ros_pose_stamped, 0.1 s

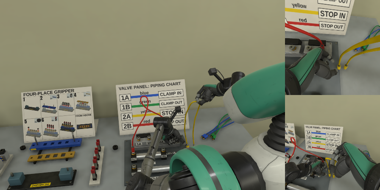R 513 -80 1157, 21 58 -79, 94 -34 0, 0, tips 18 38 106, 19 54 109, 7 45 63, -10 43 56, -22 42 51. L 539 -23 926, -31 -58 -75, -92 -2 40, 13, tips 15 -27 124, 15 -66 125, 7 -44 74, -10 -40 66, -21 -39 59. Base. Camera -272 415 1673, 85 -26 -45, -32 -95 -6
right_pose: {position: {x: 0.5126, y: -0.0797, z: 1.1572}, orientation: {x: -0.774, y: -0.544, z: -0.266, w: 0.185}}
right_gripper: {position: 0.0000}
right_thumb: {thumb_x: 0.0176, thumb_y: 0.0383, thumb_z: 0.1061}
right_index: {index_x: 0.0188, index_y: 0.0537, index_z: 0.1086}
right_middle: {middle_x: 0.0067, middle_y: 0.0450, middle_z: 0.0627}
right_ring: {ring_x: -0.0098, ring_y: 0.0429, ring_z: 0.0556}
right_little: {little_x: -0.0218, little_y: 0.0417, little_z: 0.0509}
left_pose: {position: {x: 0.5385, y: -0.0230, z: 0.9262}, orientation: {x: 0.711, y: -0.608, z: 0.074, w: 0.345}}
left_gripper: {position: 0.0126}
left_thumb: {thumb_x: 0.0150, thumb_y: -0.0274, thumb_z: 0.1241}
left_index: {index_x: 0.0155, index_y: -0.0661, index_z: 0.1252}
left_middle: {middle_x: 0.0067, middle_y: -0.0439, middle_z: 0.0740}
left_ring: {ring_x: -0.0097, ring_y: -0.0399, ring_z: 0.0659}
left_little: {little_x: -0.0211, little_y: -0.0394, little_z: 0.0594}
base: {forward: 0.0000, left: 0.0000, turn_left: 0.000}

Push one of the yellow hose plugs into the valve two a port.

right_pose: {position: {x: 0.5125, y: -0.0798, z: 1.1572}, orientation: {x: -0.774, y: -0.544, z: -0.266, w: 0.185}}
right_thumb: {thumb_x: 0.0187, thumb_y: 0.0460, thumb_z: 0.1021}
right_index: {index_x: 0.0203, index_y: 0.0459, index_z: 0.1035}
right_middle: {middle_x: 0.0067, middle_y: 0.0448, middle_z: 0.0633}
right_ring: {ring_x: -0.0099, ring_y: 0.0431, ring_z: 0.0553}
right_little: {little_x: -0.0215, little_y: 0.0417, little_z: 0.0510}
left_pose: {position: {x: 0.5324, y: -0.0340, z: 0.9119}, orientation: {x: 0.694, y: -0.625, z: 0.075, w: 0.350}}
left_gripper: {position: 0.0123}
left_thumb: {thumb_x: 0.0148, thumb_y: -0.0273, thumb_z: 0.1241}
left_index: {index_x: 0.0153, index_y: -0.0660, index_z: 0.1252}
left_middle: {middle_x: 0.0066, middle_y: -0.0432, middle_z: 0.0735}
left_ring: {ring_x: -0.0098, ring_y: -0.0398, ring_z: 0.0659}
left_little: {little_x: -0.0208, little_y: -0.0395, little_z: 0.0594}
